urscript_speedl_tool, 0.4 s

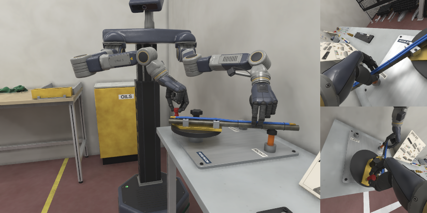R 63 216 819, 0 100 0, 96 0 -27, 13, tips 15 32 124, 24 58 125, 6 62 125, -10 43 56, -22 42 51. L 332 241 702, 0 100 0, 24 0 97, 14, tips 15 -29 124, 24 -59 125, 6 -58 125, -10 -41 61, -21 -40 55. Base. Camera 345, 0 24 97, 100 1 0

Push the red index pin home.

speedl(in_tool([-0.001, -0.001, 0.018, 0.00, 0.00, 0.00]), a=5) # right
rq_move(254) # right
set_thumb([0.000, 0.000, 0.000]) # right
set_index([0.000, 0.000, 0.000]) # right
set_middle([0.000, 0.000, 0.000]) # right
set_ring([0.000, 0.000, 0.000]) # right
set_little([0.000, 0.000, 0.000]) # right
speedl(in_tool([0.000, 0.000, 0.000, 0.00, 0.00, 0.00]), a=5) # left
rq_move(255) # left
set_thumb([0.000, 0.000, 0.000]) # left
set_index([0.000, 0.000, 0.000]) # left
set_middle([0.000, 0.000, 0.000]) # left
set_ring([0.000, 0.000, 0.000]) # left
set_little([0.000, 0.000, 0.000]) # left
set_base([0.000, 0.000, 0.000])
